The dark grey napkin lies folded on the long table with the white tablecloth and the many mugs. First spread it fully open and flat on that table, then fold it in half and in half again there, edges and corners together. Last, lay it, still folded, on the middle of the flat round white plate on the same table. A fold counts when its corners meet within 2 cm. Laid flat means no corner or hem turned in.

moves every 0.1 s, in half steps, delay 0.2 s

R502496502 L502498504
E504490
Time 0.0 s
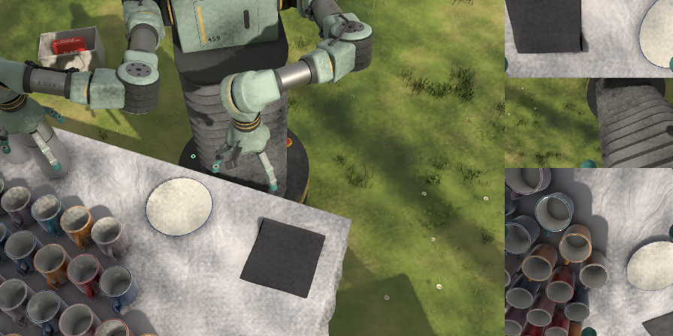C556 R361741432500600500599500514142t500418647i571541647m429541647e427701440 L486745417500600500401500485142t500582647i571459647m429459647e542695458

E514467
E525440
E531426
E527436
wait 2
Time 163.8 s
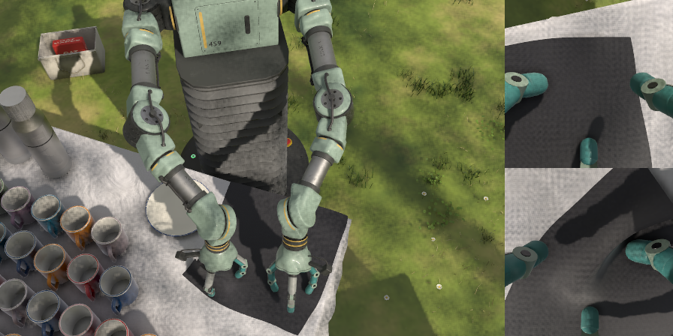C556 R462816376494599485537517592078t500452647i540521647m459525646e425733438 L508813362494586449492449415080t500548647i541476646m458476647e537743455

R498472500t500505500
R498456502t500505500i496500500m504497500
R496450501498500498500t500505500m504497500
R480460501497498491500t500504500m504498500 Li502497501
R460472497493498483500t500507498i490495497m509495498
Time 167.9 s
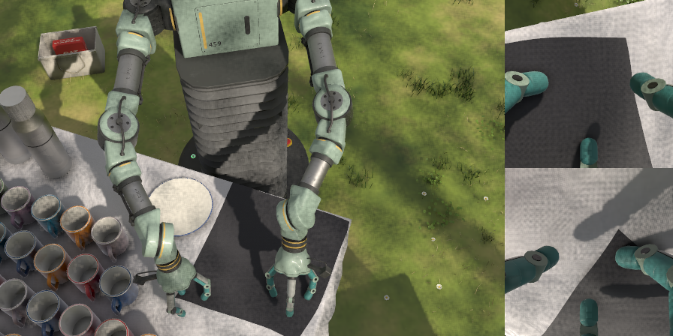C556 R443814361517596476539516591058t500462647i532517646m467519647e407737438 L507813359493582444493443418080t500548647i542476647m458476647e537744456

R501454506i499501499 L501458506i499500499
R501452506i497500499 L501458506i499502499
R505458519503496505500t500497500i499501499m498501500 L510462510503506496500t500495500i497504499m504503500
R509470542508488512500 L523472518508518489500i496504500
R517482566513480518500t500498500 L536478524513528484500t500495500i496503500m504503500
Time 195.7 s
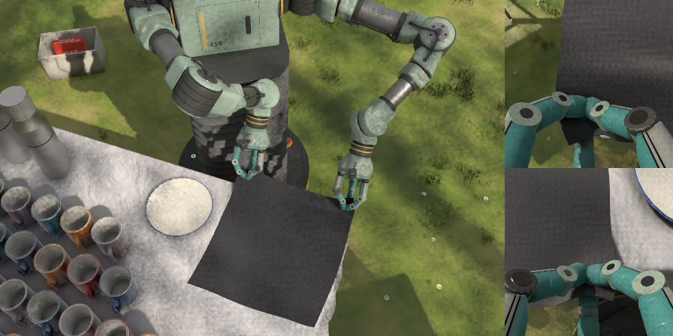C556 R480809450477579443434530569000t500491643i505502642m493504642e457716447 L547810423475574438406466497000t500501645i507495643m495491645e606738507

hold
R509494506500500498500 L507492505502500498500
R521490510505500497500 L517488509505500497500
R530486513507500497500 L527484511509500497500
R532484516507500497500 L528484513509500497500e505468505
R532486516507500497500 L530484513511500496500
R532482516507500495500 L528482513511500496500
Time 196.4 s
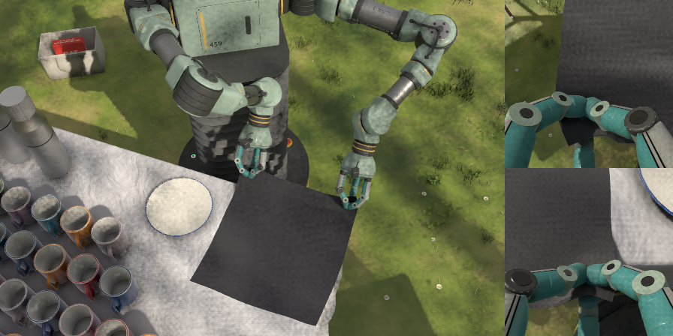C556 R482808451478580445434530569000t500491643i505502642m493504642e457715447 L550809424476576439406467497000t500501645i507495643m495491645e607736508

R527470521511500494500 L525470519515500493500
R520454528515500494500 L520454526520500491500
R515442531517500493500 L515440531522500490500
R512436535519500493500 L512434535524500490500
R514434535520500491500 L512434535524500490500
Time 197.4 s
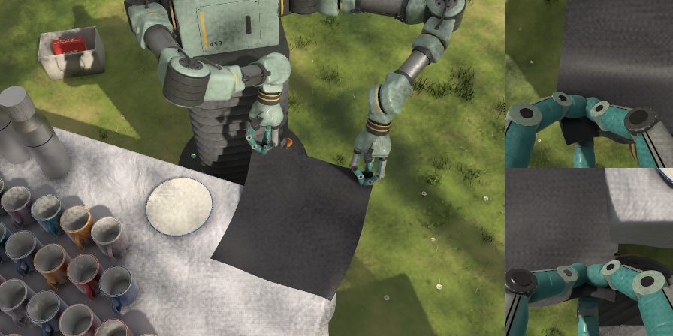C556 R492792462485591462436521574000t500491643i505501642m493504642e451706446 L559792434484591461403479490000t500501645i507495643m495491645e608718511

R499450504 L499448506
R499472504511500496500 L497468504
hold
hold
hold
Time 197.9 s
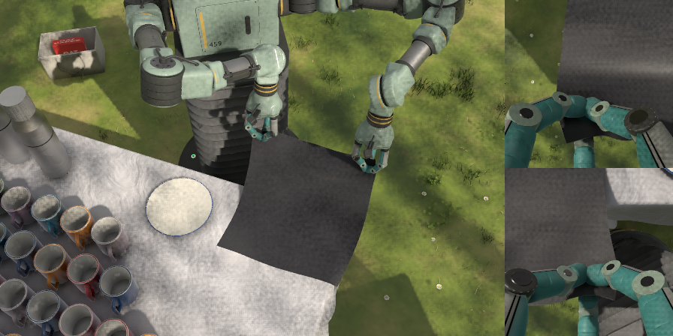C556 R492780463491597477437513577000t500491643i504501642m493504642e440701443 L559781435490597477402487487000t500501645i507495643m495491645e605708506

hold
hold
hold
R496500501
hold
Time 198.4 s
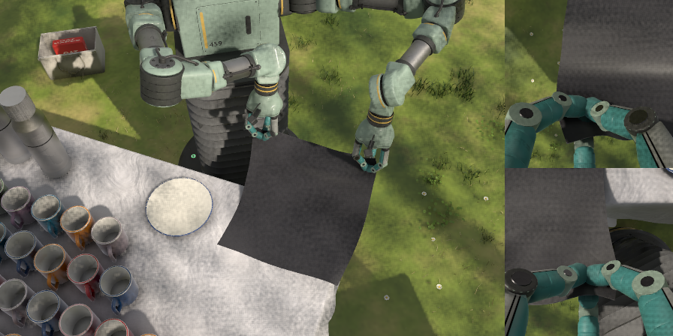C556 R492780463491597478437512577000t500491643i504501642m493504642e440702443 L560780436491597477402487487000t500501645i507495643m495491645e604707505

hold
hold
R496494510502500498500 L496494510502500498500
R495490515 L497490516504500499500
R494486521504500499500 L496486522507500497500
R494484523504500499500 L496484524
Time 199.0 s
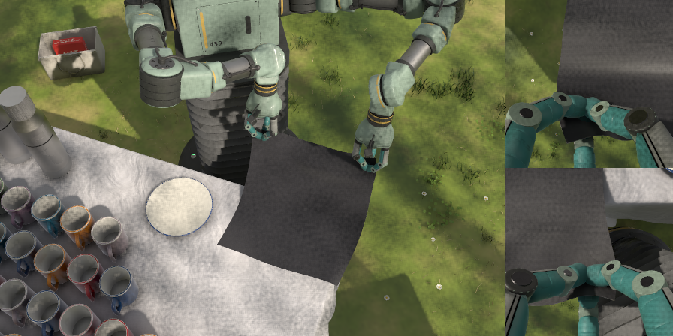C556 R492780464492597478437512577000t500491643i504501642m493504642e439702443 L559780436491597477402488487000t500501645i507495643m495491645e604707506

R496484524507500497500 L494484523507500497500
R496484522507500497500 L494484521
R497484520507500497500 L497484520507500497500
R494486513507500497500 L494484513507500497500
R486492487507500497500 L486492487509500495500
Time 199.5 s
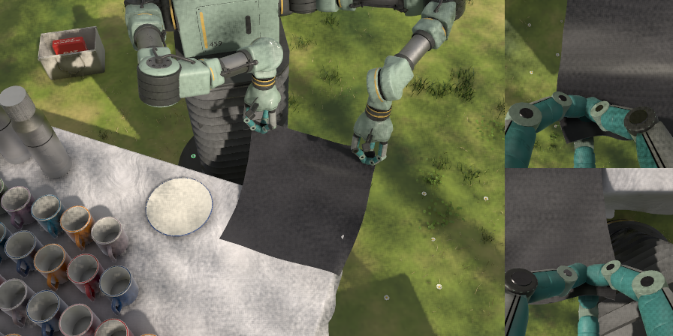C556 R492778468493598482438510577000t500491643i504502642m493504642e439701443 L559778440492598481401490487000t500501645i507495643m495491645e604706507

R477502456509500495500 L475500455509500495500
R466512425513500494500 L466510427509500495500
R461518408515500494500 L461516410507500497500
R459520408513500494500 L461518410
R462520416511500496500 L464518417
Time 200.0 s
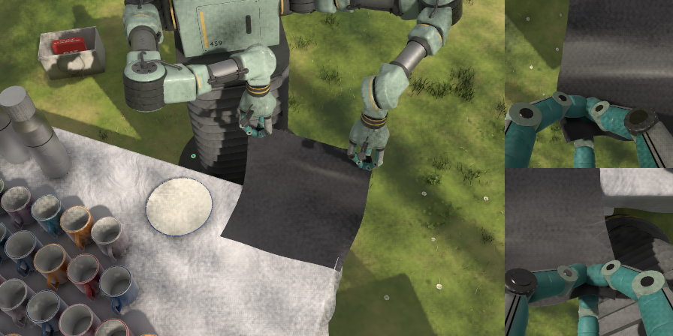C556 R488778462496599488438506578000t500491643i504502642m493504642e431703441 L556778434495599487401493486000t500501645i507495643m495491645e600703499

R464520423509500495500 L466520423
R468524426509500495500 L468522426
R468530426 L468530428
R468536426505500497500 L468536428
R467542429505500497500 L469542430
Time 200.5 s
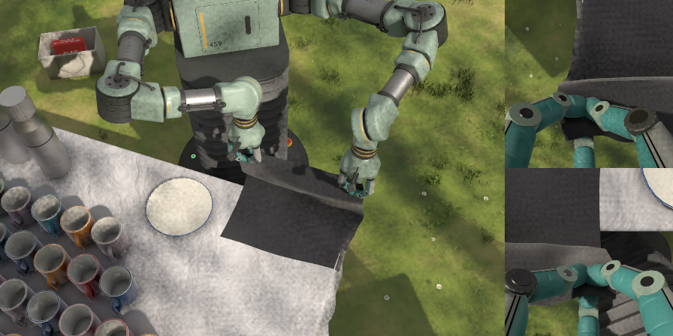C556 R481783445498600497438502578000t500491643i504502642m493504642e415708439 L549783417495599489401493486000t500501645i507495643m495491645e589706483

R469548432505500497500 L471546434
R472552438507500497500 L472550438
R473556443507500497500 L473554445
R477560447507500497500 L477558447
R478560452507500495500 L478560452
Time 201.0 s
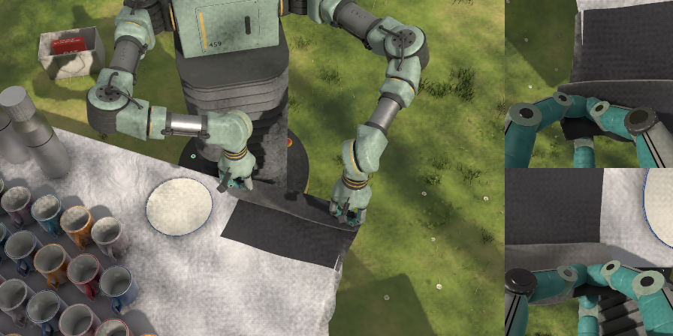C556 R476792430500600501438499578000t500491643i504502642m493504642e408715438 L543792402495599489401493486000t500501645i507495643m495491645e577713471

R482554460507502497500 L482554460
R485546469507502497500 L485546471
R488540476505500497500 L489538480
R491534482505500497500 L491534482
R492524488 L494522489
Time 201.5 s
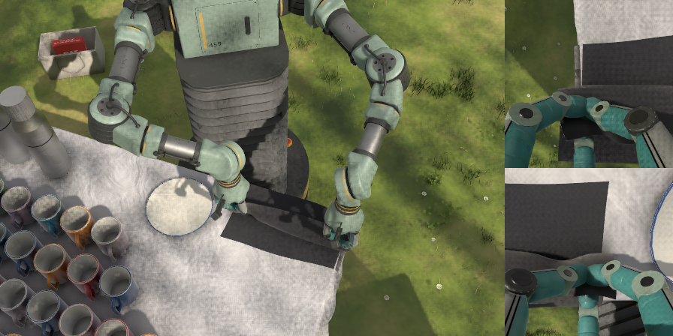C556 R472804421502600506438496579000t500491643i504502642m493504642e406724438 L539804393495599489401493486000t500501645i507495643m495491645e567722464

hold
hold
R500498502
hold
hold
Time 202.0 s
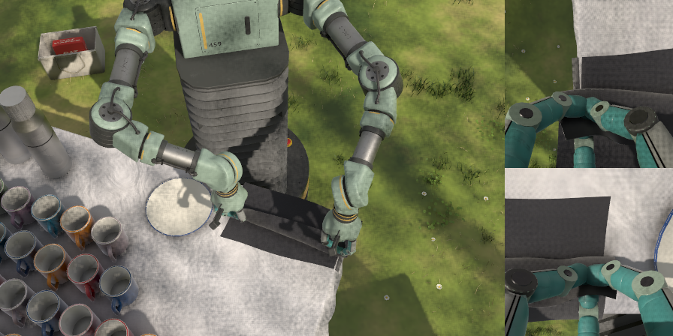C556 R471808419504600508438496578000t500491643i504502642m493504642e406728438 L538808391495599488401493486000t500501645i507495643m495491645e564727462

L500498502
hold
R502496502
hold
hold
R502496502
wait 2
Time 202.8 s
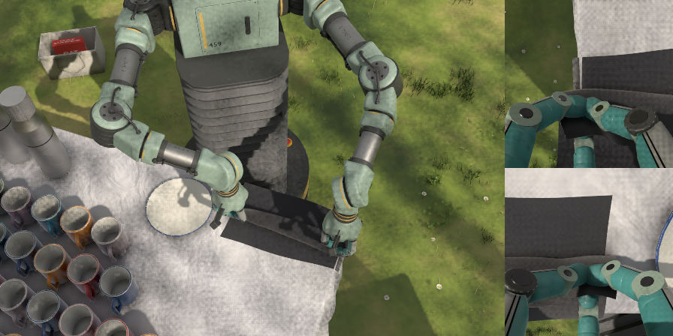C556 R471808419504600508438496578000t500491643i504502642m493504642e406728438 L539808391495599488401493486000t500501645i507495643m495491645e564727462

hold
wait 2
R503476517496500501500 L503476517
R507456532491500505500 L507454532
R511436544487500506500 L513434543
R512430549485500506500 L514430549
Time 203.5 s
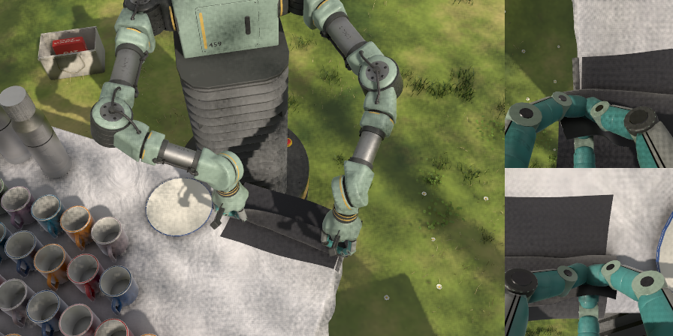C556 R472808420503600508438496578000t500491643i504502642m493504642e406727438 L539808391495599488401493486000t500501645i507495643m495491645e564726462

R514432551485500506500 L514432551
R516432551485500506500 L516434551
R518436558489500506500 L517436558
R521436565491500505500 L521436565
R522438573493500505500 L522438573e550448551
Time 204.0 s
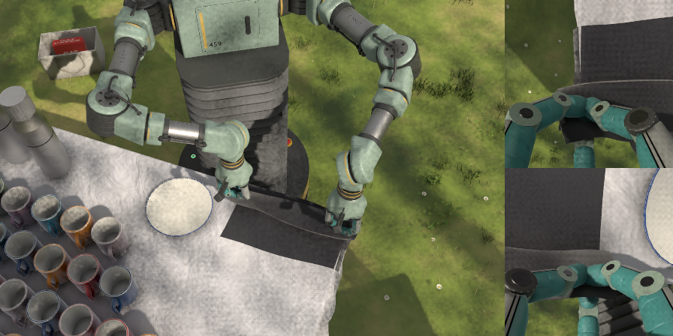C556 R474795428500600498438502578000t500491643i504502642m493504642e407717438 L541795400495599488401493486000t500501645i507495643m495491645e574716469

R523438577493500503500 L525438577e551452555
R525440579493500503500 L525440579500500500500
R525442579493500503500 L525440579
R526440575493500503500 L526440575500500500500
R524438573493500503500 L524438573498498502500
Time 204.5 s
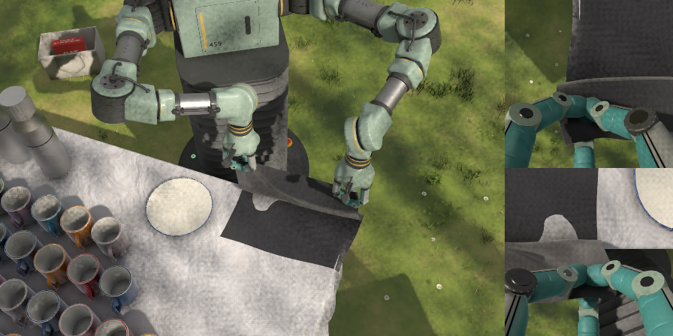C556 R479782442497600491438505578000t500491643i504502642m493504642e413707439 L546783414495599487401493486000t500501645i507495643m495491645e585706480

R523436567493500503500 L521436567
R520434562 L520432562
R517432556 L517430554498500500500
R516430551498500502500 L518430552
R516428547 L516430549498500502500
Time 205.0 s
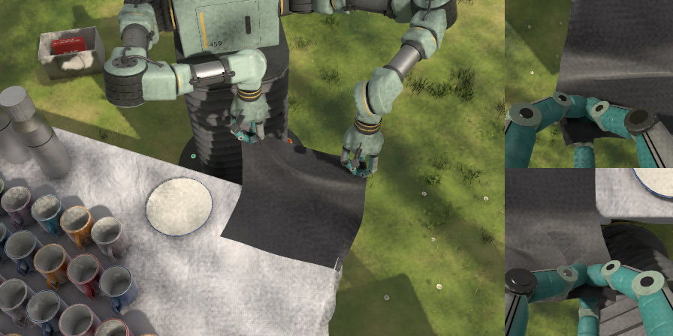C556 R484770456495599486438507578000t500491643i504502642m493504642e422697442 L551770428494599486401492486000t500501645i507495643m495491645e595699493

R516428547 L516428549
R516428549498500502500 L516428549498500502500
R516430547 L517428545
R512434539 L512432539
R507438528 L507436528500500500500
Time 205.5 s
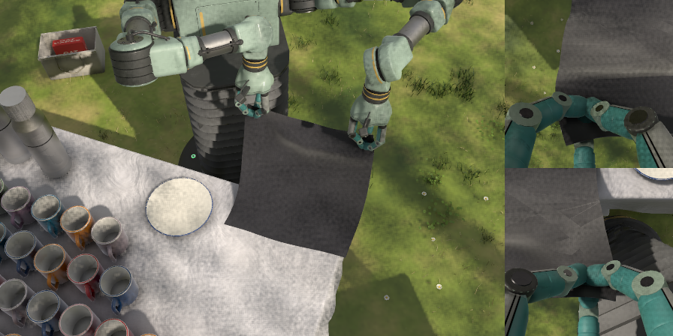C556 R488756466494599485438508578000t500491643i504502642m493504642e428687446 L555756438494599484401491486000t500501645i507495643m495491645e600694505

R505440519 L505440521
R504440515 L504442515
R503442517 L504440515
R503444517 L504444515e493474515
R502460513 L502458513
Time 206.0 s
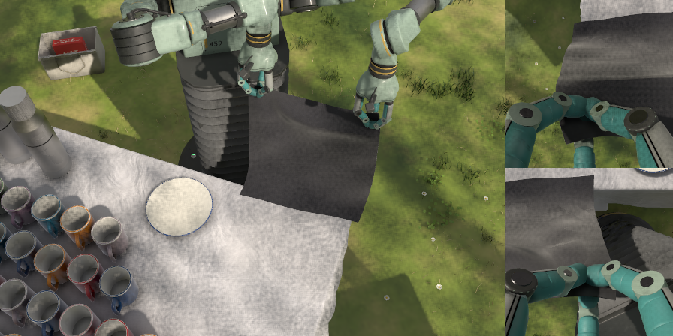C556 R490744472494599484438508578000t500491643i504502642m493504642e431678451 L557744444493598484401491486000t500501645i507495643m495491645e601690511

hold
L497490504
hold
hold
hold
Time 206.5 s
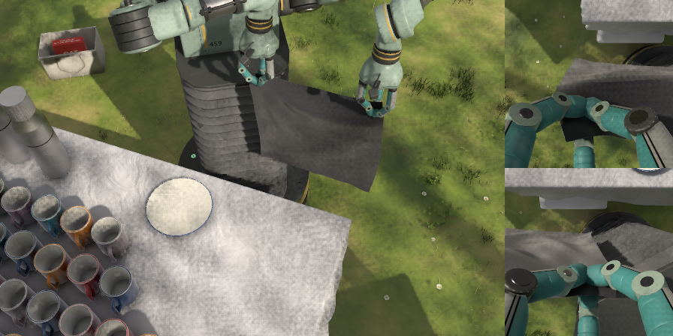C556 R491736474494599485437508578000t500491643i504502642m493504642e431674454 L558737446493598484401491486000t500501645i507495643m495491645e600686514

hold
hold
R495498503
hold
hold
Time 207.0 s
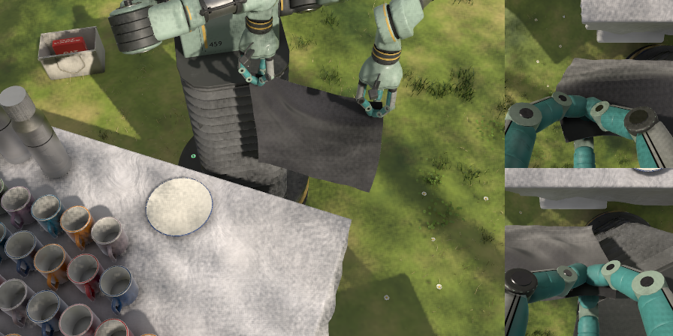C556 R491737473494599485438508578000t500491643i504502642m493504642e431674454 L558737446494598484401491486000t500501645i507495643m495491645e600686514

hold
hold
hold
hold
hold
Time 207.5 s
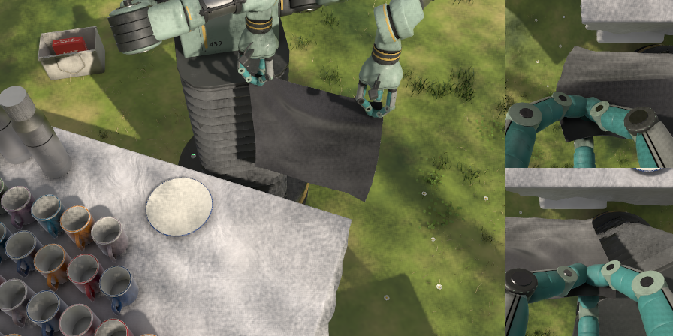C556 R491737474494599485438508578000t500491643i504502642m493504642e431674454 L558737446494598484401491486000t500501645i507495643m495491645e600686514

hold
hold
hold
hold
hold
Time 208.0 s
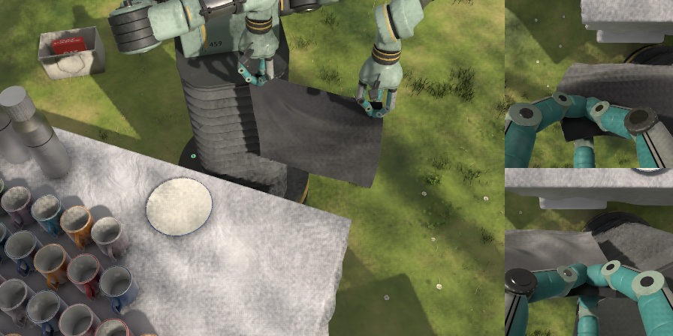C556 R491737474494599485438508578000t500491643i504502642m493504642e431674454 L558737446494598484401491486000t500501645i507495643m495491645e600686514

hold
hold
hold
hold
hold
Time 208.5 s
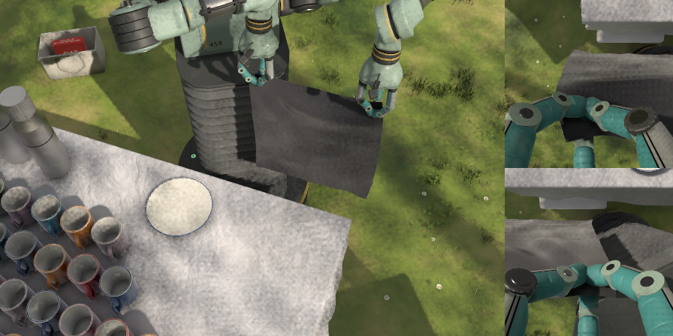C556 R491737474494599485438508578000t500491643i504502642m493504642e431674454 L558737446494598484401491486000t500501645i507495643m495491645e600686514

hold
hold
hold
hold
hold
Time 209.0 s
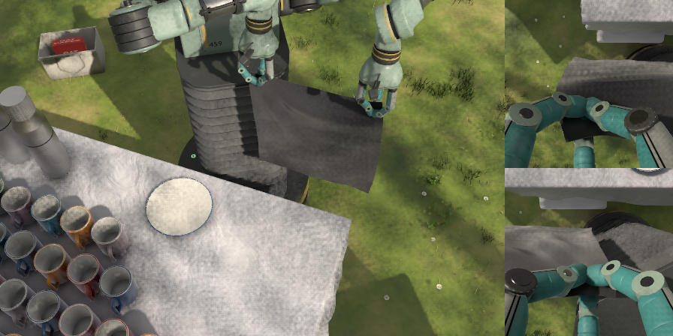C556 R491737474494599485438508578000t500491643i504502642m493504642e431674454 L558737446494598484401491486000t500501645i507495643m495491645e600686514

hold
hold
hold
hold
hold
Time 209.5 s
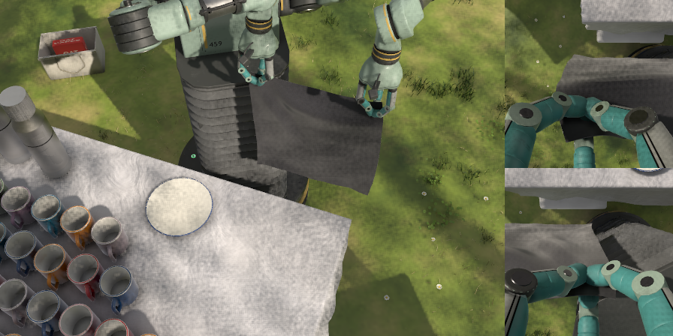C556 R491737474494599485438508578000t500491643i504502642m493504642e431674454 L558737446494598484401491486000t500501645i507495643m495491645e600686514

hold
hold
hold
hold
hold
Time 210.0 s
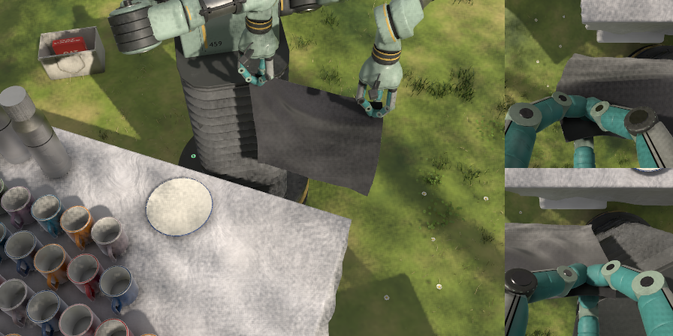C556 R491737474494599485438508578000t500491643i504502642m493504642e431674454 L558737446494598484401491486000t500501645i507495643m495491645e600686514

hold
hold
R491522494 L493520495
R486546489 L488546488
R481568482 L483568483
R481574481 L481574481
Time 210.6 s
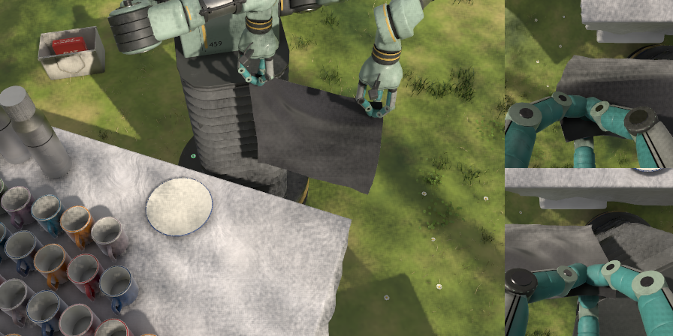C556 R491737473494599484438508578000t500491643i504502642m493504642e431674454 L558737446493598484401491486000t500501645i507495643m495491645e600686514

R480574476 L478572476
R478572472498500500500 L476570472
R473572457 L473570457
R468570440 L470568440
R464564425 L464564425
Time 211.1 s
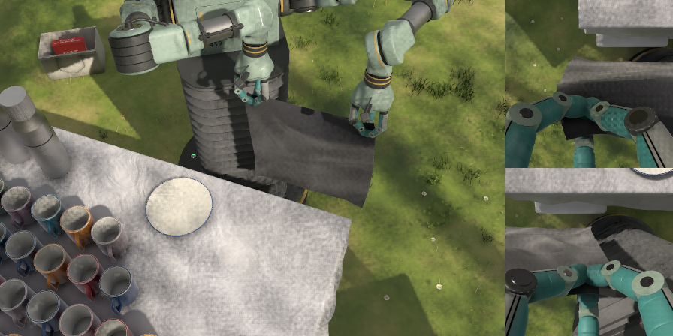C556 R487752469494599484438508578000t500491643i504502642m493504642e428684448 L555752441494599484401491486000t500501645i507495643m495491645e600692507

R462558416 L462558416
R462544414 L462544414e447516418
R462530414 L462530414
R464518417 L464516417
R464510417 L464508417
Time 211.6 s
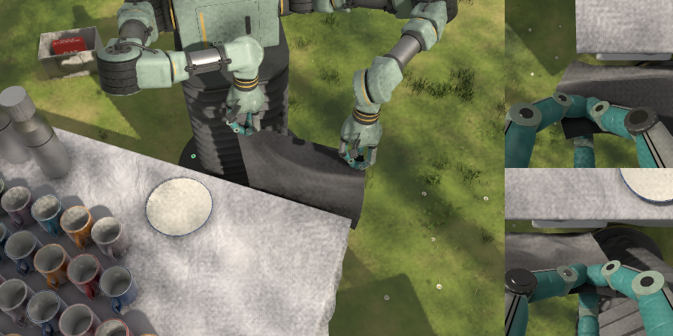C556 R481765454493599484438508578000t500491643i504502642m493504642e419692443 L548765426494599485401491486000t500501645i507495643m495491645e593697492

R464506417 L464506417
R464506417 L464504417
R462506416 L462504416
R464506417 L463504419
R466502423500500498500 L466502425496500501500
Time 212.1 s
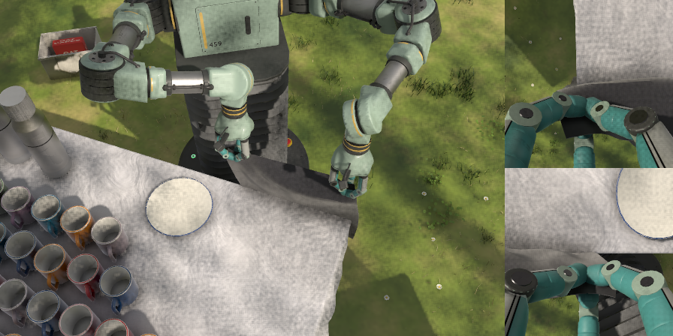C556 R474768436494599484438508578000t500491643i504502642m493504642e409695442 L541768408493599484401491486000t500501645i507495643m495491645e581699478

R469500432 L471500434493500503500
R472498438502500498500 L474496441491500503500
R475496443 L475496443491500503500
R475496443 L475496443491500503500
R475498443502500498500 L475498443491500503500
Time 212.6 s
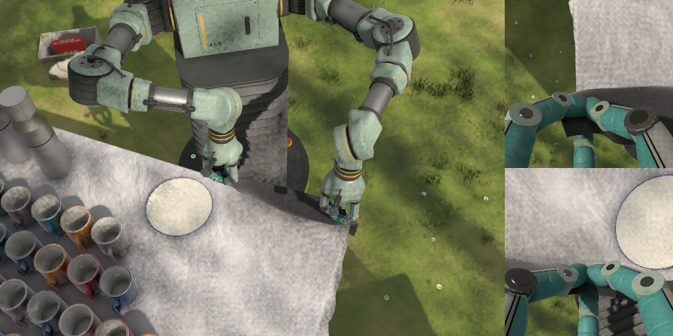C556 R467769421494599485438508578000t500491643i504502642m493504642e403697442 L535769393492598482401490486000t500501645i507495643m495491645e568702468

R474498441 L473498443491500503500
R475498443 L475496447491500503500
R482496460 L482496462
R489496480
hold
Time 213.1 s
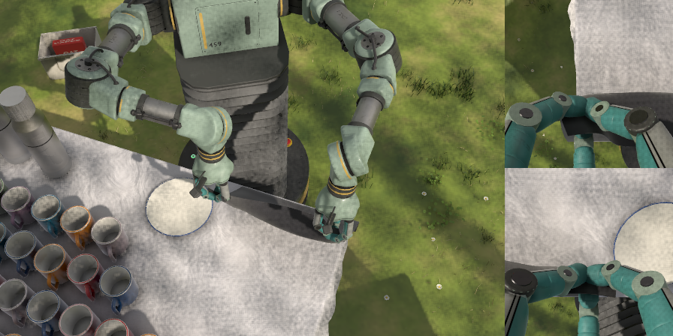C556 R463769408495599487438507578000t500491643i504502642m493504642e401699442 L530769380490597477402487487000t500501645i507495643m495491645e557706461

L499498504
L499498504498500500500
hold
R500498502 L499498504
hold
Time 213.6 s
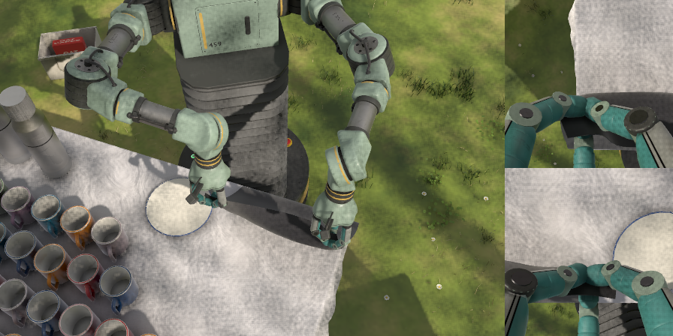C556 R461769406495599487438507578000t500491643i504502642m493504642e401699442 L529769378490597476402487487000t500501645i507495643m495491645e555707460

hold
hold
hold
hold
R502498502 L501496504
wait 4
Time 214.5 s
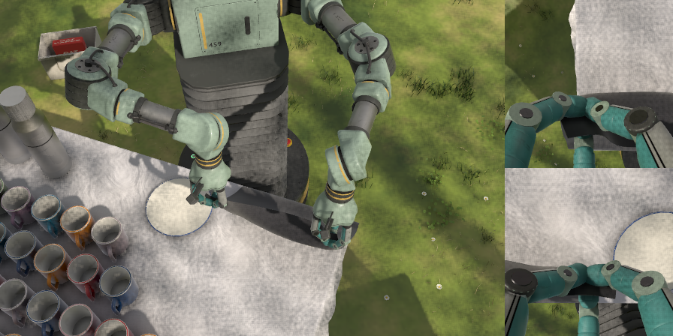C556 R462769406495599487438507578000t500491643i504502642m493504642e401699442 L529769378490596476402487487000t500501645i507495643m495491645e555707460

hold
R494492497 L494492497498500502500
R488486490 L488488490495500503500
R481482482 L480484484491500503500
R477482480498500502500 L479484482491500503500
R477482480496500501500 L479482482489500502500
R479482480 L481482482491500505500
R479482480496500501500 L478482484491500505500
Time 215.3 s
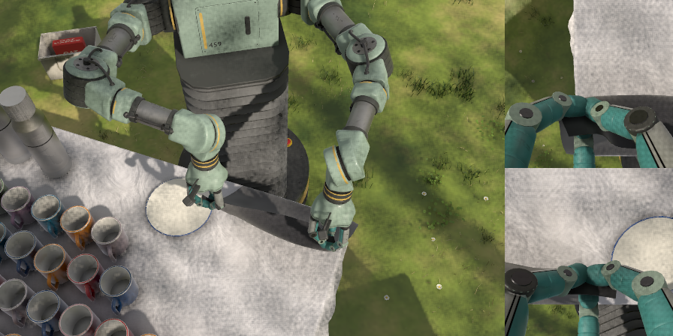C556 R459767403495599487438507578000t500491643i504502642m493504642e400698443 L527767375489596472402485488000t500501645i507495643m495491645e554707460

R481482482 L480482484491500503500
R486486487 L486486489
L492492497496500501500
hold
L499498504
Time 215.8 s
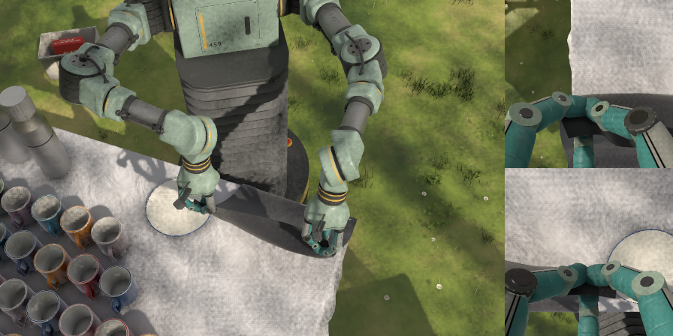C556 R455764399494599484438509578000t500491643i504502642m493504642e398697443 L523764371487594467402482489000t500501645i507495643m495491645e550707459

hold
hold
hold
hold
hold
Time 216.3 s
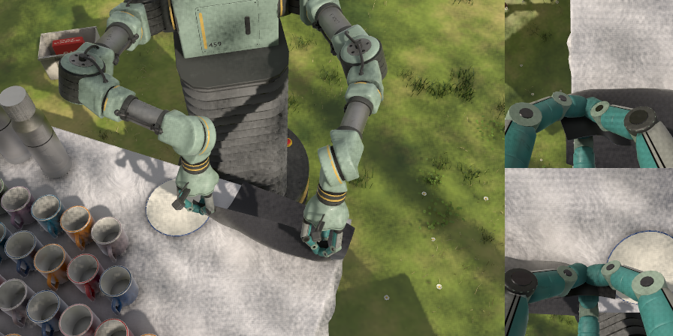C556 R455764398494599484438509578000t500491643i504502642m493504642e398696444 L522764370486593467402482489000t500501645i507495643m495491645e551707459

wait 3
R500498502
R497498495
R494498487 L501498504
R493498481 L501500504
R492498478
R492498478 L499500504
R493500481 L499502504
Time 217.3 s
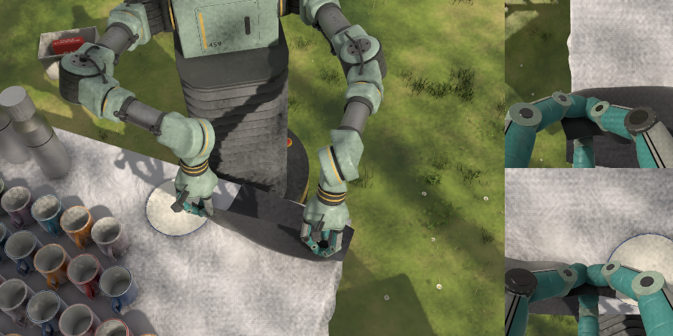C556 R454764397494599484438509578000t500491643i504502642m493504642e398697443 L522764370486593467402482489000t500501645i507495643m495491645e551707459

R501514494496500501500 L501514504
R509530510491500503500 L506530503
R516544523489500504500 L508542501
R520548528487502504500 L510546502
R525546535487500504500 L514546513
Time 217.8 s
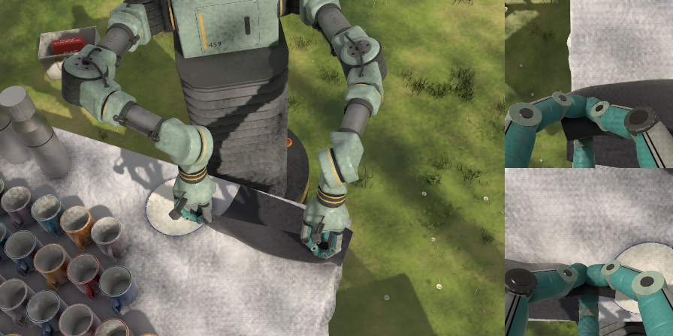C556 R454766393494598483437509577000t500491643i504502642m493504642e399698443 L523767370486593467402482489000t500501645i507495643m495491645e551709458

R527544543487500504500 L520544526
R532542552489500504500 L524542537
R533540556489500504500 L527542541
R537538559489500504500 L530540548
R536538563491500505500 L532540552498500502500
